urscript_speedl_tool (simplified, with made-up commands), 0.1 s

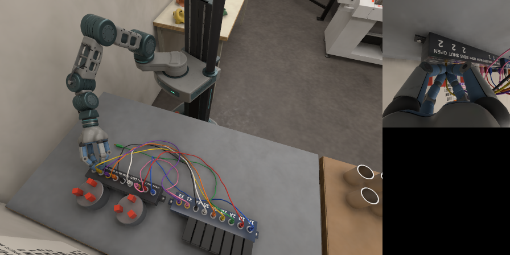R -363 725 299, 18 59 -79, 77 -58 -26, 8, tips 0 -12 158, 13 0 158, 0 14 158, -14 0 158. Base. Camera 806, 2 83 56, 100 -2 0

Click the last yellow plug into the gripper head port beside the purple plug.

speedl(in_tool([0.000, 0.000, 0.000, 0.00, 0.00, 0.00]), a=5)
rq_move(255)
set_thumb([0.000, 0.000, 0.000])
set_index([0.000, 0.000, 0.000])
set_middle([0.000, 0.000, 0.000])
set_ring([0.010, 0.000, 0.000])
set_base([0.000, 0.000, 0.00])
